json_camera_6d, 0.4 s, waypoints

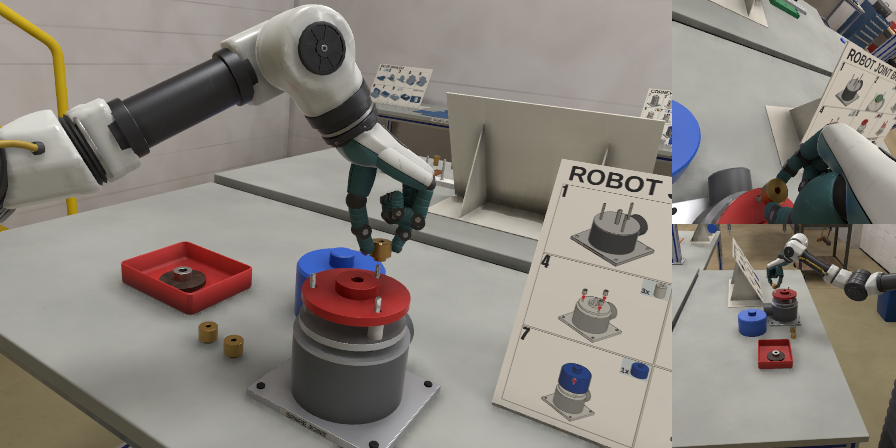R 52 19 596, -8 94 33, 94 -4 33, 9, tips 15 29 124, 16 64 126, 7 43 69, -10 41 62, -22 40 56. Base. Camera 387, 8 -94 -33
{"arm": {"position": [0.052, 0.019, 0.596], "rotation": [-0.322, -0.335, 0.885, 0.944, -0.038, 0.329], "gripper": 0.009, "thumb": [0.015, 0.029, 0.124], "index": [0.016, 0.064, 0.126], "middle": [0.007, 0.043, 0.069], "ring": [-0.010, 0.041, 0.062], "little": [-0.022, 0.040, 0.056]}, "base": [0.000, 0.000, 0.000]}

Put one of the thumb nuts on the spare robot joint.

{"arm": {"position": [0.052, 0.023, 0.598], "rotation": [-0.323, -0.335, 0.885, 0.943, -0.039, 0.329], "gripper": 0.000, "thumb": [0.015, 0.034, 0.123], "index": [0.015, 0.059, 0.125], "middle": [0.006, 0.044, 0.070], "ring": [-0.010, 0.041, 0.063], "little": [-0.021, 0.040, 0.056]}, "base": [0.000, 0.000, 0.000]}
